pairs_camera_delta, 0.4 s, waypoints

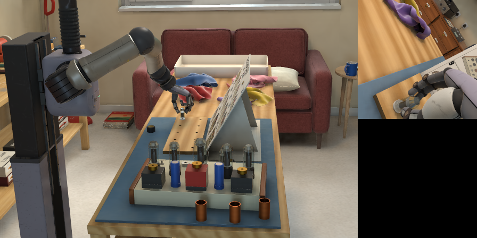R 12 -33 2198, 3 95 31, 97 -10 20, 18, tips 13 25 104, 20 55 105, 5 56 105, -8 34 55. Base. Camera 718, -3 -95 -31

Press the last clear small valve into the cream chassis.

grip=-18 thumb thumb_x=+2 thumb_y=+17 thumb_z=-6 index index_x=-1 index_y=-10 index_z=-2 middle middle_x=-1 middle_y=-10 middle_z=-3 ring ring_x=+0 ring_y=+0 ring_z=-4 | base forward=+0 left=+0 turn_left=+0.0
